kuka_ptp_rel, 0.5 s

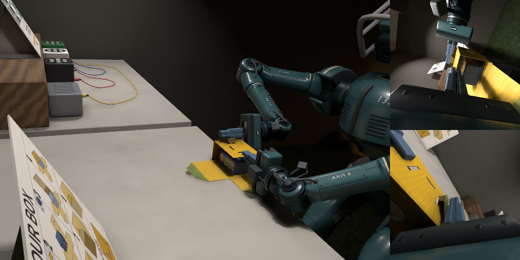R joints 99 33 -119 121 -7 -88 -139, 555 -111 85, 100 0 0, 0 -28 96, 0. L joints 98 30 -127 77 39 56 144, 539 6 65, 0 -100 0, -1 0 -100, 0. Torso joints 254. Base. Camera 1059 760 474, -40 -85 -36, -92 39 9

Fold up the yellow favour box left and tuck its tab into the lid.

R: PTP_REL {A1 0.24, A2 -0.78, A3 -0.73, A4 -0.48, A5 0.29, A6 -0.14, A7 -1.72}
L: GRIP(1.1)
